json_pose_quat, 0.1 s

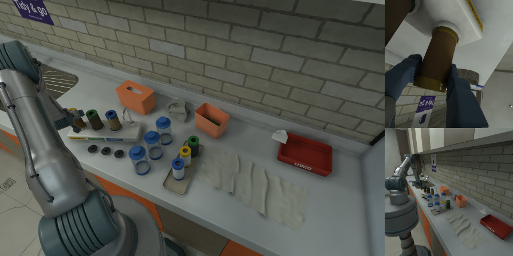R 333 653 127, 32 69 -65, -91 42 0, 55. Base. Camera 49 -263 901, 56 33 -76, 53 -85 1
{"arm": {"position": [0.333, 0.653, 0.127], "rotation": [0.355, -0.489, 0.764, 0.226], "gripper": 0.055}, "base": [0.000, 0.000, 0.000]}

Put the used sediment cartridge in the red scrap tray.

{"arm": {"position": [0.332, 0.653, 0.134], "rotation": [0.356, -0.489, 0.764, 0.226], "gripper": 0.045}}
